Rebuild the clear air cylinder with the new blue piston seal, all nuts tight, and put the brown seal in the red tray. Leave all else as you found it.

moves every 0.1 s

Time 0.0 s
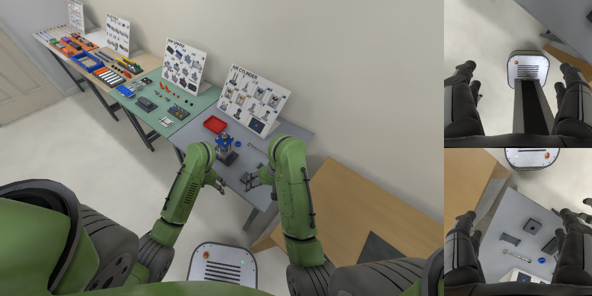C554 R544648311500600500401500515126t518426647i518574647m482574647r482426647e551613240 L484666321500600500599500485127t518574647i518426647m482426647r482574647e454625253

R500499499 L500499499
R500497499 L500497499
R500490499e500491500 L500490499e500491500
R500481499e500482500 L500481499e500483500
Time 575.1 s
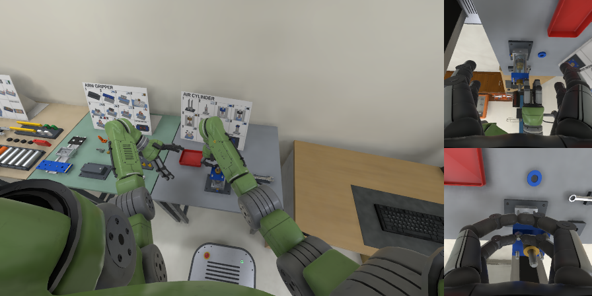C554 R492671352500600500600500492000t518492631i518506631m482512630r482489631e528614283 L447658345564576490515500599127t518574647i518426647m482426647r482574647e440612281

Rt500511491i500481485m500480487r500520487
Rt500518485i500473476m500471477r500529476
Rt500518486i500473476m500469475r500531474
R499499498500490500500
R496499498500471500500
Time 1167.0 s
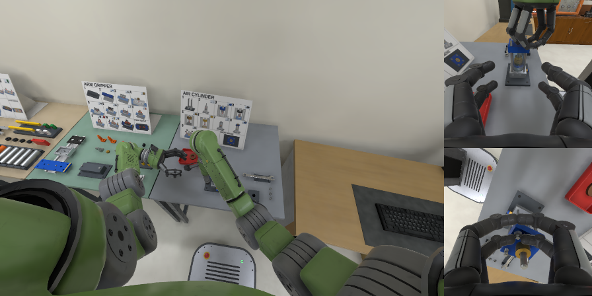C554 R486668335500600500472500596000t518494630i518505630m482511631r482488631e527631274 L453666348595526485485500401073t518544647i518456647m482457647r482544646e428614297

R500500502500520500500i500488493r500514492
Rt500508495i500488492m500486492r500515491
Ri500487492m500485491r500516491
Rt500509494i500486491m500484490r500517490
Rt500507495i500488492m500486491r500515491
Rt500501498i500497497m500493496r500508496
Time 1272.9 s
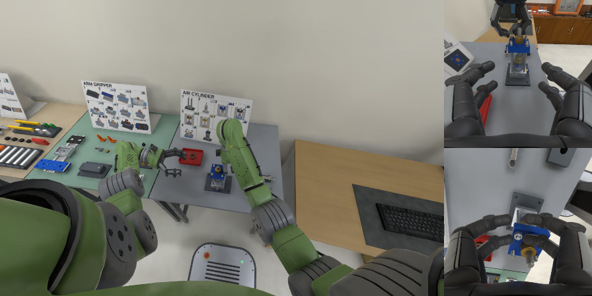C554 R508667346501600500511500401015t518485631i518515630m482516631r482484631e536619275 L453665348595526485485500401073t518544647i518456647m482457647r482544646e428613297

R500500502500481500500
R499499505500463500500
R497499506500453500500
R496499505500451500500
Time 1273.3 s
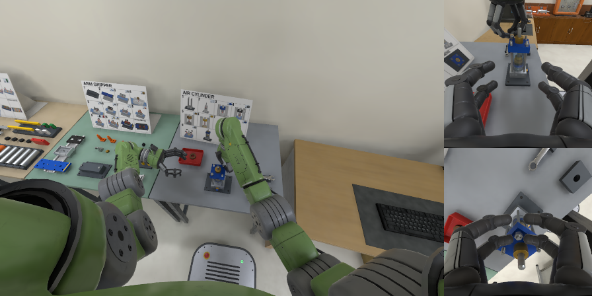C554 R507667348501600500559499419015t518485631i518516630m482516631r482484631e536616277 L453665348595526485485500401073t518544647i518456647m482457647r482544646e428613297

R496499504500451501500
R496499503500455501500
R497499501500471500500
R499499499501488500500
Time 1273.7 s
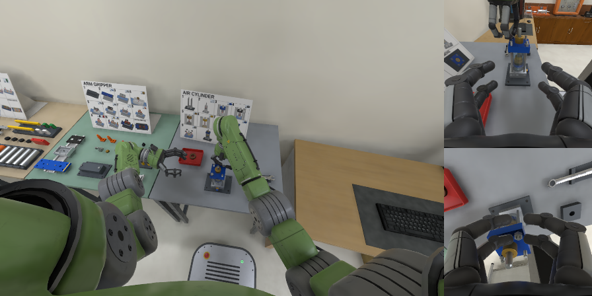C554 R506667350501600500592499460015t518485631i518516630m482516631r482484631e534613279 L453665348595526485485500401073t518544647i518456647m482457647r482544646e428613297

hold
hold
Rt501503500i500497500m500497500r500503500
Rt501506500i500495500m500495500r500505500
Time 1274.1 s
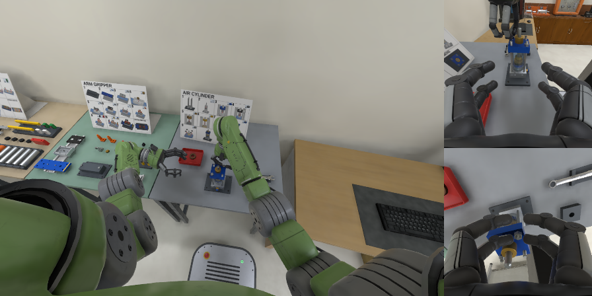C554 R506667349500600500592500460014t518485631i518515631m482516631r482485631e535613278 L453665348595526485485500401073t518544647i518456647m482457647r482544646e428613297

Rm500495500
Rt500504500i500495500m500495500r500505500
Rt500503500i500495500m500495500r500501500
Rt500503500i500495500m500499500r500500499
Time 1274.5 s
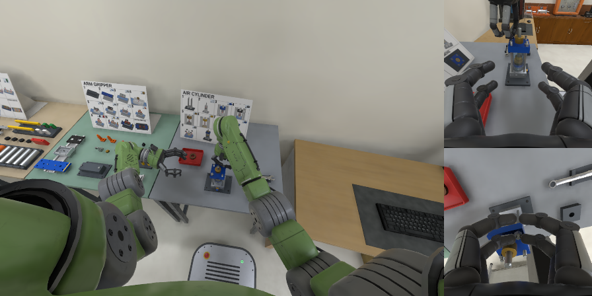C554 R506667350500600500592500460001t519492631i518509631m482511632r482488631e535613278 L453665348595526485485500401073t518544647i518456647m482457647r482544646e428613297

Rt500504500i500495500r500500499
Rt500502500i500499500m500498499r500501499
Rt500504497i500493495m500490495r500510495
Rt500510490i500482486m500480486r500520487
Rt500517485i500474477m500471476r500529477
Rt500517485i500473476m500468473r500531474
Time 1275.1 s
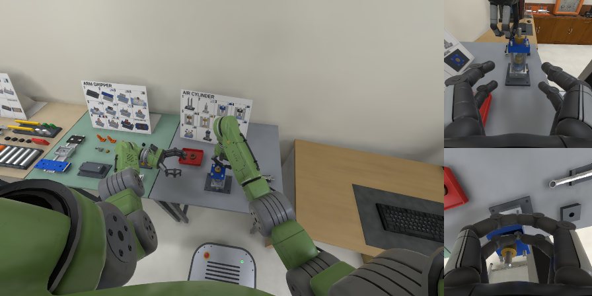C554 R506667349500600500592500460000t519495629i518505629m482511631r482488631e535613278 L453665348595526485485500401073t518544647i518456647m482457647r482544646e428613297

R501499499500503500500
R504499497500520500500t499517486m500468473
R506500496500538500500i500474477
R506500494500547500500
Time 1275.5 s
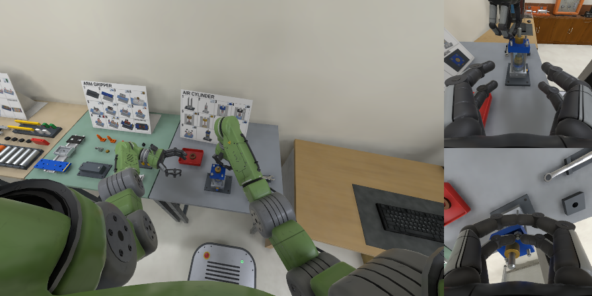C554 R507667349500600500578500437000t518495628i518505629m482511631r482488631e535615278 L453665348595526485485500401073t518544647i518456647m482457647r482544646e428613297

R505500493500548500500
R504500493500548500500
R503500493500545500500
R502500495500529500500
